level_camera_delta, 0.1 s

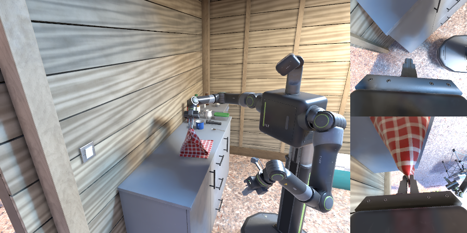R 78 560 1324, -17 73 -66, 95 -7 -32, 7. L 291 670 755, -41 83 37, 89 29 34, 0. Camera 830, -2 34 94, 100 6 0

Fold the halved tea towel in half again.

R501507502500500500501 L500500500500500500500
